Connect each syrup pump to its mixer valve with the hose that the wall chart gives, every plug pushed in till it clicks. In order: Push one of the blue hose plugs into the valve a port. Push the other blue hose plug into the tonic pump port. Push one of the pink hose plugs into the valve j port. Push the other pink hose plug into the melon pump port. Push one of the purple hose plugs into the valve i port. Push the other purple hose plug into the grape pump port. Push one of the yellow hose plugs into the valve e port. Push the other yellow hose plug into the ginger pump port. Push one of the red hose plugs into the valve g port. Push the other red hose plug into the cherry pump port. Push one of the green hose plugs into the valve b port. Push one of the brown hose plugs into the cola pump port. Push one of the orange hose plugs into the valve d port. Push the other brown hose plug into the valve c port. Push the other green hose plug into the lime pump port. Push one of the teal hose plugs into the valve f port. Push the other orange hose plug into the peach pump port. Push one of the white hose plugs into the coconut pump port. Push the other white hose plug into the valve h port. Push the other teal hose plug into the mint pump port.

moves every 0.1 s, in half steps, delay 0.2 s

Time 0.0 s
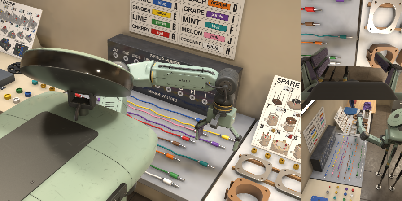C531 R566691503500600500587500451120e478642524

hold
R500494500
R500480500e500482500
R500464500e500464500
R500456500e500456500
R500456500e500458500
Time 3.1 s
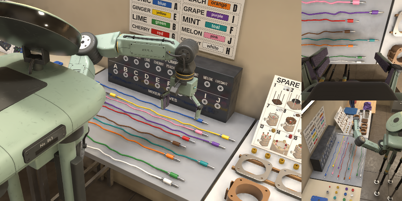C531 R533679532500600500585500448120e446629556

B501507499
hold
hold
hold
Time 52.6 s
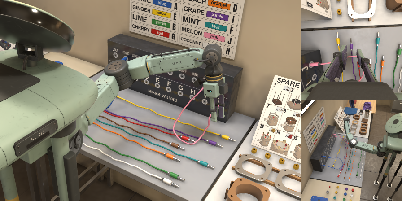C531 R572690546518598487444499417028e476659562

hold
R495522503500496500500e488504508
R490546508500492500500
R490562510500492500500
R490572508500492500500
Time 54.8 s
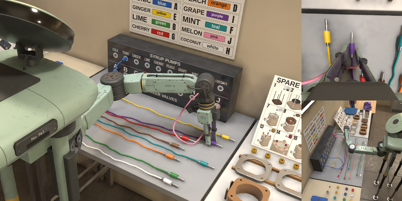C531 R569721548518598489449500414016e469675567

hold
hold
hold
hold
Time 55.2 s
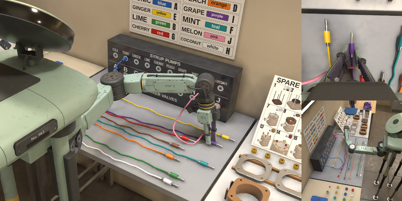C531 R569721548518598489449500414015e469675567

R503478484e503478497
R508456463
R514448435502496500500
R518452418500492500500
R519464404500488500500
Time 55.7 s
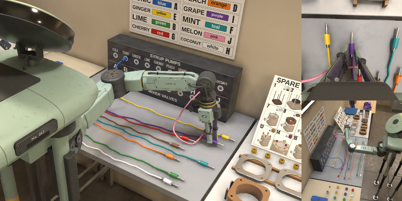C531 R570714542519598489450500414015e473669565

R520474396500486500500e543474472
R523482394500486500500e548476467
R522482396498486500500e549476463
R520482396498486500500e550478459
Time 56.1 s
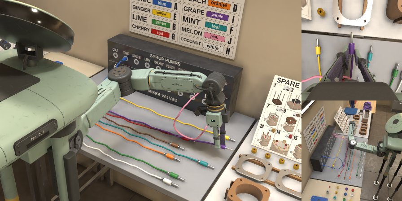C531 R575707521520598492458501409015e482663559

R520480396500486500500e553474452
R522482396500486500500
R521482400498484500500
R515478419500482498500
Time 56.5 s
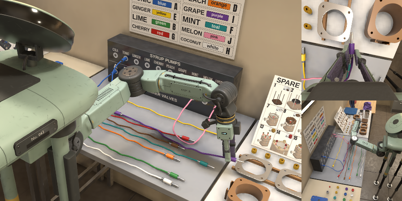C531 R579703498520598494468500405015e494658549

R505472448500478498500
R490468510498474500500e487476503
R476466566498470500500e456472534
R467464595498470500500
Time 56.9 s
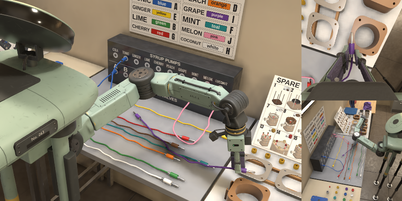C531 R582698483521598497483501401015e498653542

R465462599500468500500
R465466595500468500500
R466466599502468500500e442478533
R466466599502468500500e443474527
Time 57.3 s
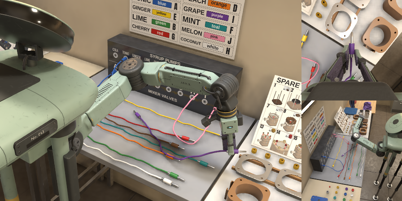C531 R575690503523597501507499400015e486649552

R467464595500468500500e448480524
R467464595500470500500e453484521
R469466598502470500500e452482516
R467466597502468500500e452482514
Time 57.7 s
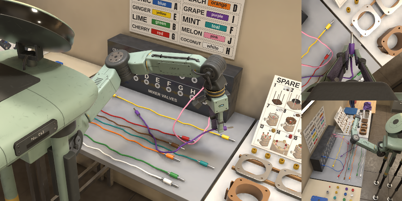C531 R567682524522597507531499405015e473645558

R464468601500468500500e454484513
R466474599500468500500
R466482601502468500500
R466490599502468500500
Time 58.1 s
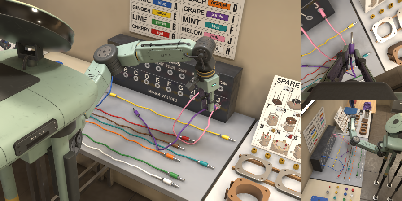C531 R560675547520597512553499415015e463642561

R466494601502468500500e465496509
R463498605500468500500e468496507
R464502601500470498500e472502508
R468514593497472493500e468514514
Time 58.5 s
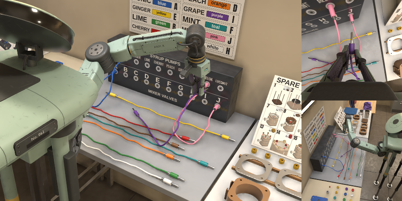C531 R552673569516597517572500431015e456641563

R472528582494474489500
R488546548488484479500
R503560515484494472500
R515560497480500467500
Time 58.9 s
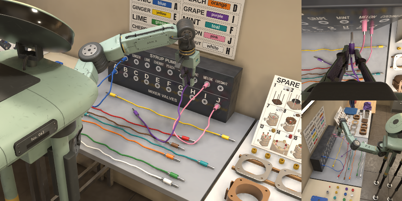C531 R546677588519597516584492447015e448648568

R520552492480500467500e454570523
R524548493480500467500e459570518
R526550491480502467500e466578515
R531554490482502472500e477578511
